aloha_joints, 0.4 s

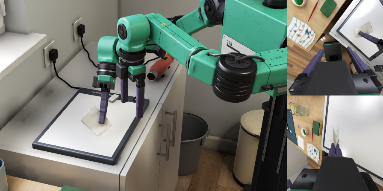R joints 3 53 -12 118 66 -71 67, 469 -229 81, 33 41 -85, -53 -67 -52, 2. L joints 88 4 -82 87 87 -98 83, 442 -86 204, 0 0 -100, 0 -100 0, 80. Torso joints 781. Camera 969 920 896, -42 -75 -50, -88 47 3
[1.534, 0.062, -1.432, 1.516, 1.527, -1.705, 1.449, 1.00, 0.059, 0.930, -0.207, 2.066, 1.149, -1.248, 1.173, 0.02, 0.781]

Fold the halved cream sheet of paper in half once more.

[1.534, 0.062, -1.433, 1.514, 1.526, -1.705, 1.448, 1.00, -0.247, 0.895, 0.056, 2.048, 1.346, -1.016, 0.886, 0.00, 0.781]
